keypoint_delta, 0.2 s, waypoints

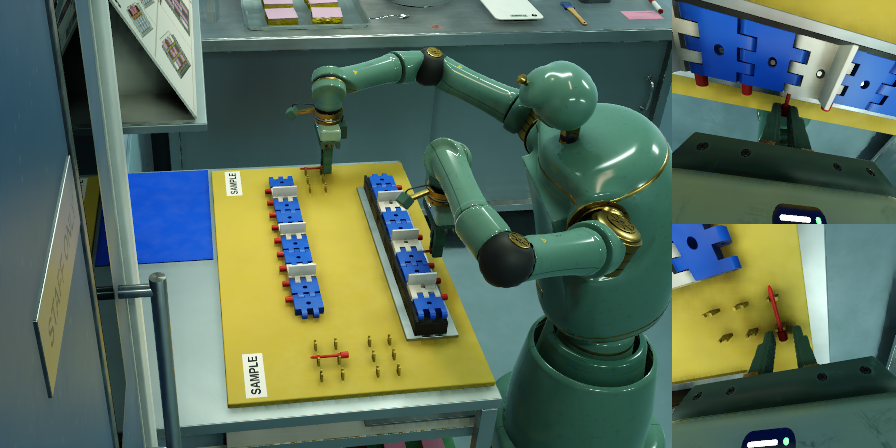R 14 1048 1822, 0 100 -1, -15 1 99, 25. L 242 1022 1450, -1 100 0, -14 0 99, 10. Base. Camera 1083, 2 56 83, 100 -4 0

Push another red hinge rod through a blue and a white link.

R500500500 L494500499502499491499499511
